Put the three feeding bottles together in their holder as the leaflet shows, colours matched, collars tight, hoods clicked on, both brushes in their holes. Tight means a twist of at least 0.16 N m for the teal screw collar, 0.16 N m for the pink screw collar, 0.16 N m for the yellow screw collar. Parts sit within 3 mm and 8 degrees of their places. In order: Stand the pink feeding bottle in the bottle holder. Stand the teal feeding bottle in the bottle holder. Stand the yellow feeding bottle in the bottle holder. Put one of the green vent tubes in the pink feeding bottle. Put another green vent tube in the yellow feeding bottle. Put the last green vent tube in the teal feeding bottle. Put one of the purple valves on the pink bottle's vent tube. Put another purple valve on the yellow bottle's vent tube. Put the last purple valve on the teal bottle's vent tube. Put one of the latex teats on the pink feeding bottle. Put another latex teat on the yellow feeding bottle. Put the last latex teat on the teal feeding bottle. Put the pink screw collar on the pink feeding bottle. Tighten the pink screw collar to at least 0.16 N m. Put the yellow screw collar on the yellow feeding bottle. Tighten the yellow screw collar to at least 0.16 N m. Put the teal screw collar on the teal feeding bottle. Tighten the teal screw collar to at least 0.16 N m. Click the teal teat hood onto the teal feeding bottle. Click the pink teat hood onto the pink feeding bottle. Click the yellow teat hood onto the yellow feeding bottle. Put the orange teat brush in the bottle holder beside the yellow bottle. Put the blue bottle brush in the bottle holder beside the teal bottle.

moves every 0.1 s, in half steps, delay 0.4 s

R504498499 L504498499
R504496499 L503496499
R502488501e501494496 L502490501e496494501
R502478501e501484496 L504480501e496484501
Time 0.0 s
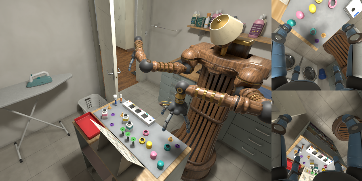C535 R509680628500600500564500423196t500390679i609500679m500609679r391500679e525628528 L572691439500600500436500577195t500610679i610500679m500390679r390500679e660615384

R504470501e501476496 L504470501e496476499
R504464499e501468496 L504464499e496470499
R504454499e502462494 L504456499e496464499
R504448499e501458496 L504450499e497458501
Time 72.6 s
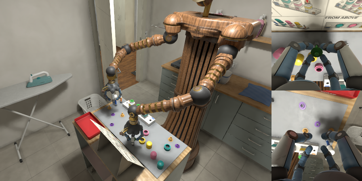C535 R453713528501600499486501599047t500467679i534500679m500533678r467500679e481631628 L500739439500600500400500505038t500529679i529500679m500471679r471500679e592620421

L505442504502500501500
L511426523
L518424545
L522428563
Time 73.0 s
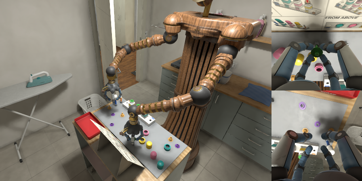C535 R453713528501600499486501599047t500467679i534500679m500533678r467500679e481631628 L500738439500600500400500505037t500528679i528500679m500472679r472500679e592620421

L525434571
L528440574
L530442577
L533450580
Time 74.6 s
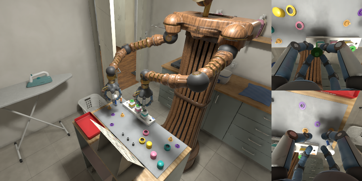C535 R453713528501600500486501599047t500467679i534500679m500533678r467500679e481631628 L522704501500600500400500504037t500528679i528500679m500472678r472500679e584600424

L503558497
L504534499
L504516501
hold
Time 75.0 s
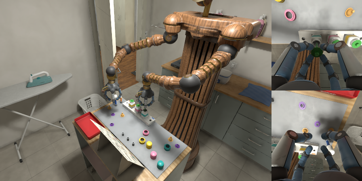C535 R453713528501600499486501599047t500467679i534500679m500533678r467500679e481631628 L526717513500600500400500504037t500528679i528500679m500472678r472500679e579609431

hold
hold
hold
hold
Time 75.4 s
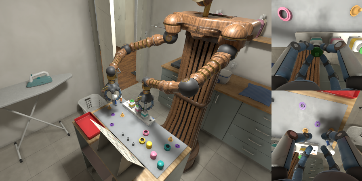C535 R453713528501600500486501599047t500467679i534500679m500533678r467500679e481631628 L526727512500600500400500505037t500528679i528500679m500472678r472500679e579615433

hold
hold
L504498499
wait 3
L503500499
L503502497
L505504498
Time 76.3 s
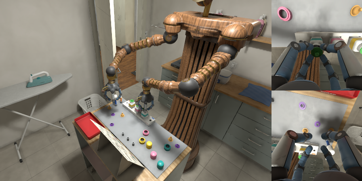C535 R453713528501600499486501599047t500467679i534500679m500533678r467500679e481631628 L526727512500600500400500505037t500528679i528500679m500472678r472500679e579615432

L504506499
L503508499
L502508501i495501498
L502508501
L503508499
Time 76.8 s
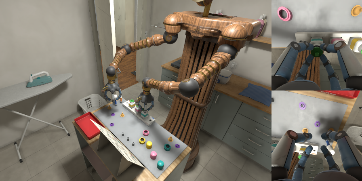C535 R453713528501600499486501599047t500467679i534500679m500533678r467500679e481631628 L526728512500600500400500505037t500528679i528500679m500472678r472500679e579615432

L504508499
L504510499
L504508501m499504499
L504496499
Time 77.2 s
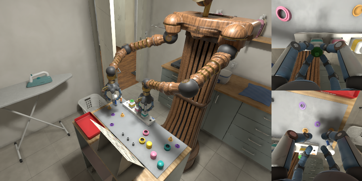C535 R453713528501600499486501599047t500467679i534500679m500533678r467500679e481631628 L526730512500600500400500505037t500528679i528501679m500472678r472500679e579617433

hold
hold
hold
L502498501
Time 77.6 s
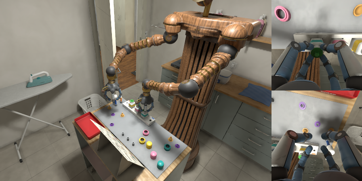C535 R454713528501600499486501599047t500467679i534500679m500533678r467500679e481631628 L526731512500600500400500505036t500528678i527501678m500472679r472500678e580617433

Li496499498m500504498r505501498
Lt500498499i497499499m500502499r503501499
Lt500499500i499500500m500501500r501500500
Lt500501500i501500500m500499500r499500500
Lt500502500i502500500m500499500r499500500
Lt500502500i502500500m500498500r498500500
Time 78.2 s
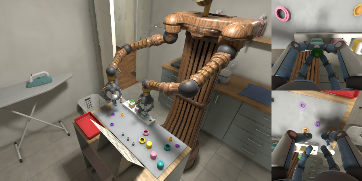C535 R453713528501600499486501599047t500467679i534500679m500533678r467500679e481631628 L526731512500600500400500505036t500528678i527501678m499472679r472500678e579617433

Lt500503500i503500500m500497500r497500500
Lm500497500
Lt500502500i503500500m500497500
Lr498500500
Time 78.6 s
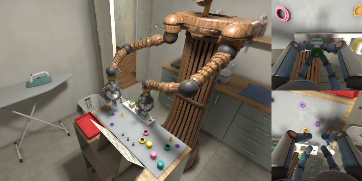C535 R453713528501600499486501599047t500467679i534500679m500533678r467500679e481631628 L526731512500600500400500505039t500530679i529501679m499471679r470500679e579617433

Lt500501500i502500500
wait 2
L504490499i501499500
L507466498498504499500
L513450488498506499500
L533454461500508500500
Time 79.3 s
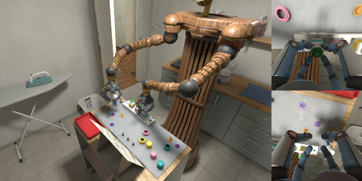C535 R453713528501600499486501599047t500467679i534500679m500533678r467500679e481631628 L526731512500600500400500505047t500533679i533501679m499467679r467500679e579617433

L553468436500508500500
L560480424500506500500
L561486420500506500500
L561492424501508498500
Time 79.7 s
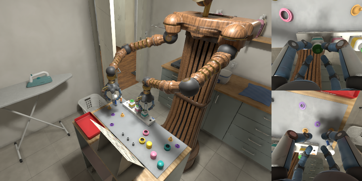C535 R453713528501600499486501599047t500467679i534500679m500533678r467500679e481631628 L527725511500600500400500507047t500533679i534500679m499467679r466500679e580613431

L561494426501508498500
L561490426501506498500
L560484428500506500500
L560480428498508499500
